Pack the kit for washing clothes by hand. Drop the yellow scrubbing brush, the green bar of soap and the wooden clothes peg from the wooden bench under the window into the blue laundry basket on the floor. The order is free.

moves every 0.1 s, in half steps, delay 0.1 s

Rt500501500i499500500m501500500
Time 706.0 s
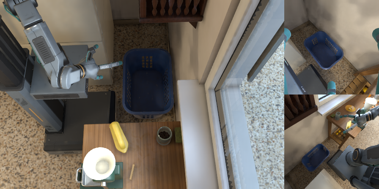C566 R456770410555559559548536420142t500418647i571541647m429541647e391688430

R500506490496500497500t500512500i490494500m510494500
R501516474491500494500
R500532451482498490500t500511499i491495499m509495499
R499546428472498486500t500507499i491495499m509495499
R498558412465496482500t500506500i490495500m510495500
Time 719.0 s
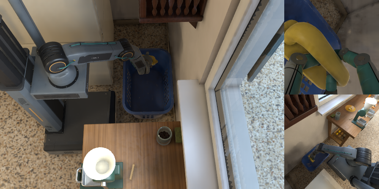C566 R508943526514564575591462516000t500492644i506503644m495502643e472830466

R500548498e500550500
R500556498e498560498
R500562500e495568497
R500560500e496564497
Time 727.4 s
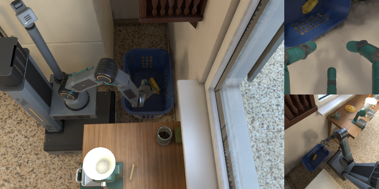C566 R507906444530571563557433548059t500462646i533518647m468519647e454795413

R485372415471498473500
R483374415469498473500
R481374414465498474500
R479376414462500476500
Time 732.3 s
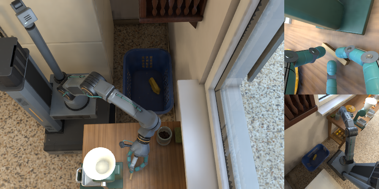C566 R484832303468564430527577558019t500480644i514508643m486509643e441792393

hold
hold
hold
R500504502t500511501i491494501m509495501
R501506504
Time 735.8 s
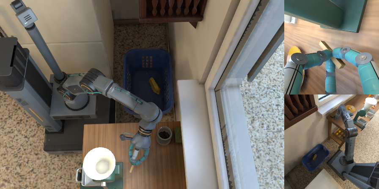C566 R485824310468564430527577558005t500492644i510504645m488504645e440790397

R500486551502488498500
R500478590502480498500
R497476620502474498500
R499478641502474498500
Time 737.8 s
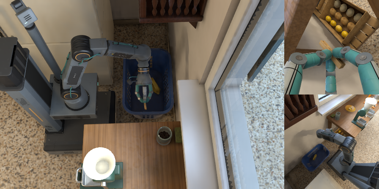C566 R500849398502563422493578562005t500492644i510504645m489504646e429778435

R524634570502488509500
R525634568502488509500
R525636568502488509500
R523636568502488509500
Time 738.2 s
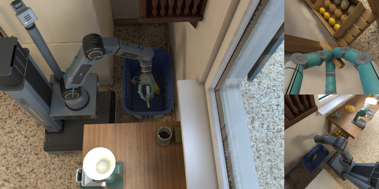C566 R505870409503563422485577562005t500492644i510504646m489504646e441785442

R521636568502486509500
R521636566501486506500
R519638565501486504500
R519638565501486504500
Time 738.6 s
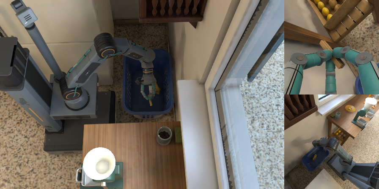C566 R508891420506563423477576561005t500492644i510504646m489504646e453795450

R517638565503486505500
R516638562503484505500
R516638562504484503500
R514640562504484501500
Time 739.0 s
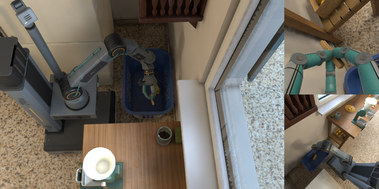C566 R512913430509564423471575559005t500492644i510504646m489504646e464810460

R514640562504484501500m508499496
R512640560504482501500
R512640560504482501500
R511640557506482499500m507499497
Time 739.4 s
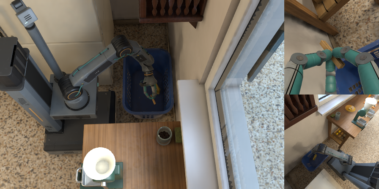C566 R514935440515565425465574557005t500492644i511504646m489504645e471826469

R511640557506482499500
R509642555507482497500
R509644553507482497500
R509644547509482498500
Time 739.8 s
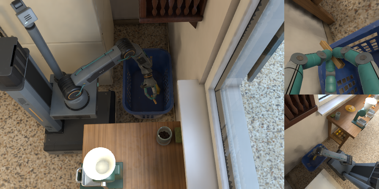C566 R516958450522566428460573555005t500492644i511504646m489504645e474845477

R508646542509482498500
R507646536509482498500
R506650532509482496500
R507650526511482496500
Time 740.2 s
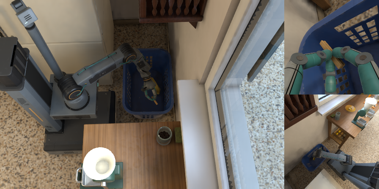C566 R518981457529568433456572554005t500492644i511504646m489504646e474866482

R506652520511482496500
R507652516513482495500t500501499
R506652511513482495500m507500497
R506648509514480493500
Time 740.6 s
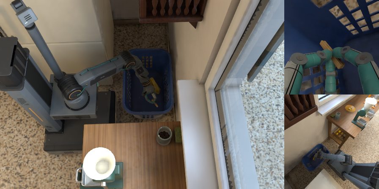C566 R519999461536571439452570553005t500492644i511504646m489504645e472888482

R507640508514480493500
R507616506514482493500
R505588503511486494500
R504554501
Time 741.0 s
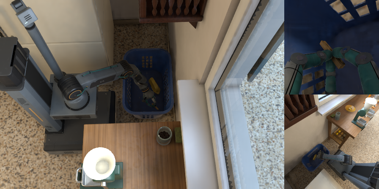C566 R520999463544573448449568553004t500493644i511504646m489504646e467909478

Ri492499496
R502510500
hold
Rm508499497
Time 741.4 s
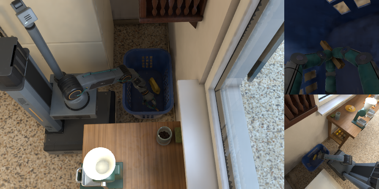C566 R521999463547574452448567553004t500493644i510504645m489504646e464916475

hold
hold
Rm508499496
Ri496499498m504499498
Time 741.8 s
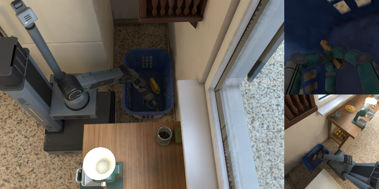C566 R521999463547574452448567553004t500493644i510504645m489504646e464917475

R500496500i499500500m501500500
R500494500t500498500i502501500m498501500
Rt500495500i504502500m496502500
R500486500t500487501i509506500m491506500
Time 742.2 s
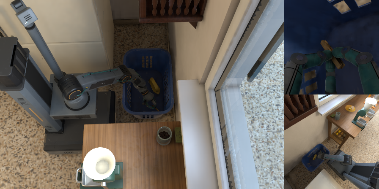C566 R521999463547574452448567553006t500493643i511505646m487505646e464916475

R500474500500498500500t500475502i520513500m481513500
R500448498t500471503i523515501m478515501
R499418494500500500500t500477502
R500388488498504500500
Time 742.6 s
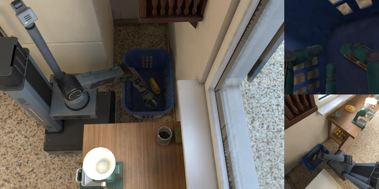C566 R521999463547574452448567553046t500470646i527515646m472515646e466912476

R502368482494508499500
R505358477492510498500
R508352473490512500500
R511352468490514500500
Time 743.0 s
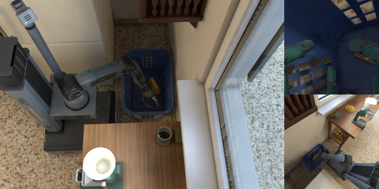C566 R521999461547573450449568553069t500457647i537521646m463521647e473892479

R512352464490516500500
R511354459490516498500
R511354455490516498500
R512356451490516500500
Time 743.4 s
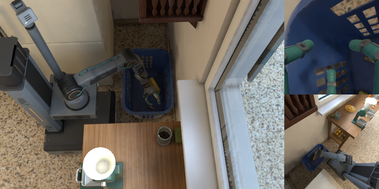C566 R523990455543570444454571553069t500457647i537521646m463521647e476871479

R513358446490516500500
R512360441492516500500
R513362439492516498500
R513364437492516498500
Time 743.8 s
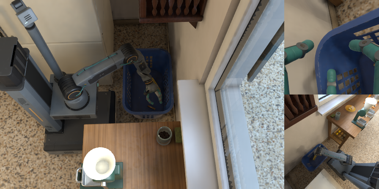C566 R525968447539567437458574553069t500457647i537521646m463521647e477852474

R512364435492516498500
R512364433492516498500
R512364433492514498500
R510366431492514498500
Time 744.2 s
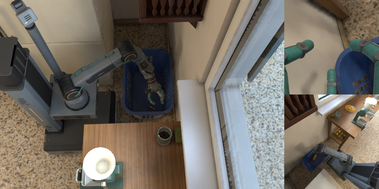C566 R527947437534565432463576554069t500457647i537521646m463521647e476835466

R508366430492514498500
R509368428493514496500
R507368428493514496500
R507368428491512496500
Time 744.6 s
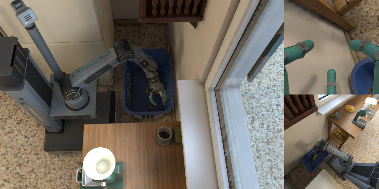C566 R529926426529562427468578553069t500457647i537521646m463521647e472820458

R507368428491512496500
R505368427491512494500
R505368427489512494500
R505368427487512493500
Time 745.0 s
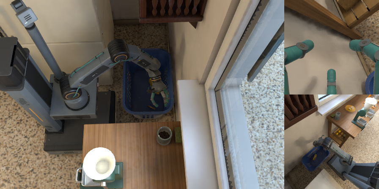C566 R530905415526558423473581552069t500457647i537521646m463521647e466808450

R505368427487510493500
R503368427485510493500
R503368427485510493500
R501370427483512492500
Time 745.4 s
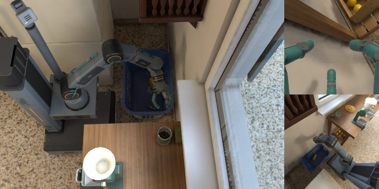C566 R531885404524552418479585548069t500457647i537521646m463521647e459799443

R501370427483512492500
R501370427481512492500
R501368427482510490500
R501370427479510492500
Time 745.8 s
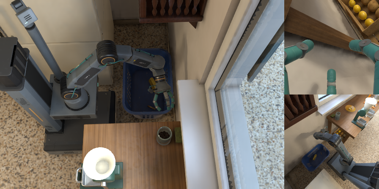C566 R531864392520544413485590542069t500457647i537521646m463521647e454793438

R499370426479510492500
R499372428479510492500
R498376430479510492500
R499390436481508492500
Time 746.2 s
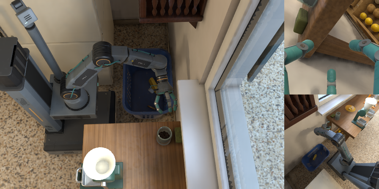C566 R531844381517534408491594533069t500457647i537521646m463521647e450789433

R498410449485506495500
R499438465489504496500
R498464481
hold
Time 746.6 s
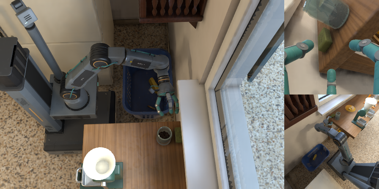C566 R531829372515526405496597526069t500457647i537521646m463521647e447788430

R499492496
hold
hold
hold
R512500484
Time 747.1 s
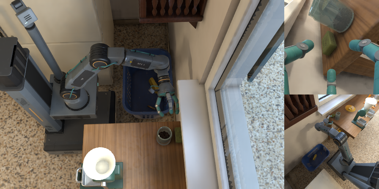C566 R531827371515524404496597524069t500457647i537521646m463521647e447788430

R527502469
R544506446502498500500
R555510432
R552508427500496500500
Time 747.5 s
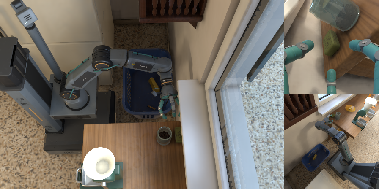C566 R535827366515525404496597524069t500457647i537521646m463521647e450790428

R543508431
R526506442
R512504451
R505502458
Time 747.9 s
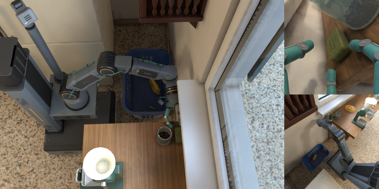C566 R542829355516525404496597524069t500457647i537521646m463521647e456795423

R502500462
R501502464
R501502467
R499500475
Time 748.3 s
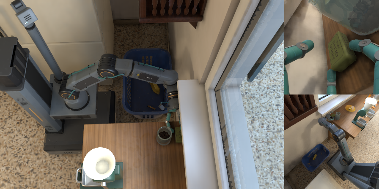C566 R543829350516524404496597524069t500457647i537521646m463521647e457796420

hold
hold
hold
hold
R500502500t500512500i490494500m511494500
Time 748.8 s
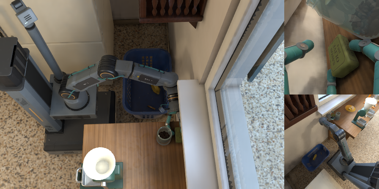C566 R543829347516524404496597524069t500457647i537521646m463521647e457796419

hold
R500504500t500512500i490494500m511494500
Rt500501499i498500499m502499499
Rt500503498i492497497m508496497
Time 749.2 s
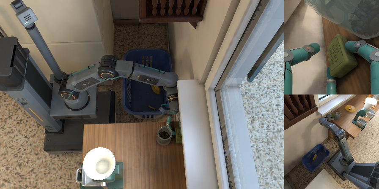C566 R543830347516524404496597524051t500470647i531516647m470516647e457796419

R498498500t500508496i484493494m516492493
Rt500513495i479490492m521489491
Rm520491492
R498494502t500505498
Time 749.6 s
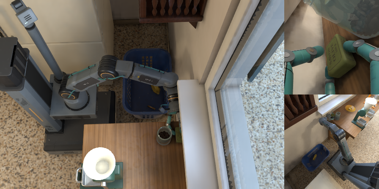C566 R543830347516524404496597524041t500478642i530512645m471511645e457797418

R499490504t500501500
R498486508
R499484516
R498486530
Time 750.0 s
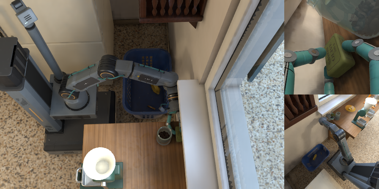C566 R543829348516524404496597524038t500481642i530511645m471509645e457796419

R497490542
R493494552
R491494553
R491496545
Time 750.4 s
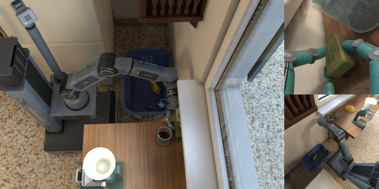C566 R542828354516524404496597524038t500481642i530511645m471509645e456795421

R491496533
hold
R496498509
hold
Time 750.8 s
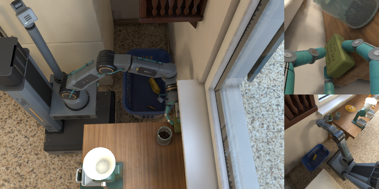C566 R541827359516524404496597524038t500481642i530511645m471509645e455794424

hold
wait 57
R489496522500500498500
R480496547
R466496583503498496500
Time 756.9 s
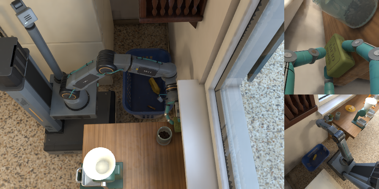C566 R541828360516524404496597524038t500481642i530511645m471509645e455794425

R457500608505496497500
R454516623509496498500
R455534628513498499500
R460558624518498502500
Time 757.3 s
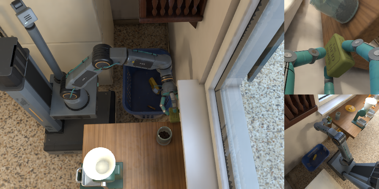C566 R535828375518526405497597526038t500481642i530511645m471509645e449789431

R463578619520500504500
R467598610522500504500
R472610603523502507500
R478618594523502509500
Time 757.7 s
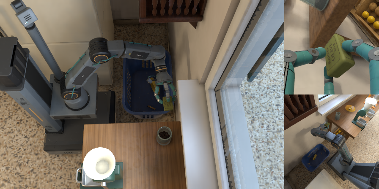C566 R530839394519535408496594535038t500481642i530511645m471509645e446788438

R484622587523504509500
R486626579520504510500
R486628575520504510500
R489628571518504510500
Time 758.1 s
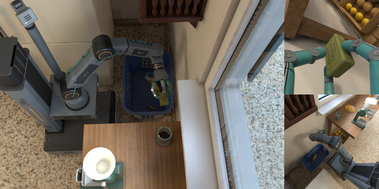C566 R527859408516546413492589545038t500481642i530511645m471509645e451792445

R490630567518504510500
R491632563516504510500
R491634562514504509500
R491634562512502509500
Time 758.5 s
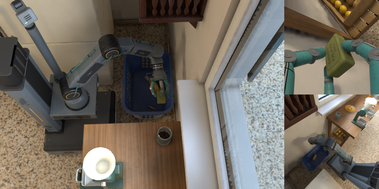C566 R525880419511554417489584553038t500481642i530511645m471509645e458800451

R492634560511502508500
R490636559511502508500
R490636557509502508500
R488638557509502506500
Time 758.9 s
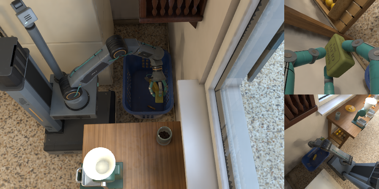C566 R524901429508559420485580558038t500481642i530511645m471509645e466811458

R488638557507500506500
R489638555507500504500
R487638554507500504500
R487636552507500504500
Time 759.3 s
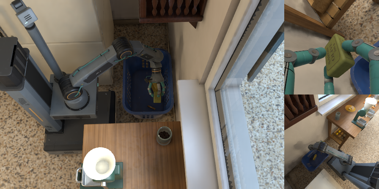C566 R522923438505562422483577561038t500481642i530511645m471509645e472825465

R485638552
R485638552506498501500
R483638552508498502500
R483638552508498502500
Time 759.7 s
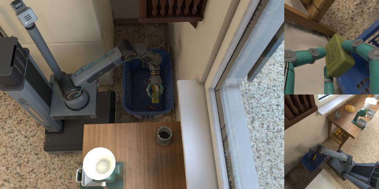C566 R520945447504565424482575563038t500481642i530511645m471509645e476842472

R482638549508496500500
R480640547508496500500
R480640547509496498500
R478640546511496498500
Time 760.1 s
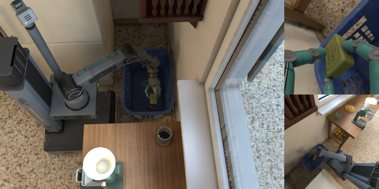C566 R518967455504567426481573565038t500481642i530511645m471509645e476861478

R478640545511494496500
R477640544513494497500
R475640542513494495500
R475640542513494495500
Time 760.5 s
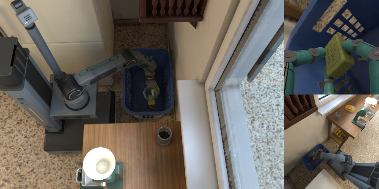C566 R515990462507571430480570568038t500481642i530511645m471509645e473880482

R473638541514494493500
R473636539514492493500
R474628537516492491500
R477608530514492493500
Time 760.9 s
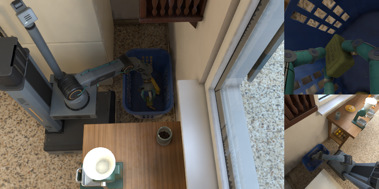C566 R511999469511575434480566572038t500481642i530511645m471509645e467901483

R481582523511494494500
R489550514
R494524507505496497500
hold
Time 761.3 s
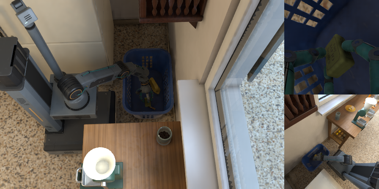C566 R508999473515578439479563575038t500481642i530511645m471509645e460915482

hold
hold
hold
hold
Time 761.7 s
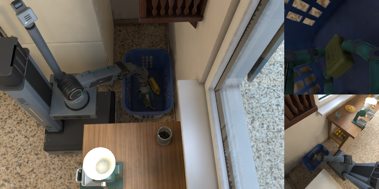C566 R507999473517578440479562576038t500481642i530511645m471509645e460916482

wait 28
R500496500i482493493m517494494
Rt500492503i489498497m509498498
R500494500t500476505i506507501m493508502
R500492500t500464505i519516502m480517502
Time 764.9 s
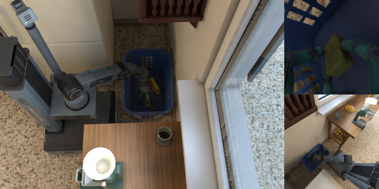C566 R508999473517579440479562576040t500477643i530510645m471508645e460916482

R500482500t500469502i522517501m477518501
R500470498i517514500m483516500
R496442501i507508499m493509499
R491414506500502502500i501503500m499504500
